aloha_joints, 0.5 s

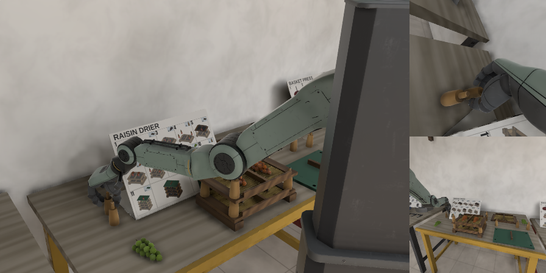R joints -66 40 45 -2 -46 -18, 384 688 48, 23 -4 -97, 15 99 0, 38, tips 20 28 149, 31 85 150, 9 85 149, -13 48 80. Torso joints 679. Base. Camera -660 245 782, 91 10 -41, 11 -99 1
[-1.159, 0.694, 0.780, -0.041, -0.795, -0.319, 0.33, 0.020, 0.028, 0.149, 0.031, 0.085, 0.150, 0.009, 0.085, 0.149, -0.013, 0.048, 0.080, 0.679, 0.000, 0.000, 0.000]

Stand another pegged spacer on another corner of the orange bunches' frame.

[-1.160, 0.694, 0.779, -0.041, -0.791, -0.319, 0.22, 0.020, 0.035, 0.149, 0.031, 0.079, 0.150, 0.009, 0.079, 0.150, -0.013, 0.048, 0.080, 0.679, 0.000, 0.000, 0.000]
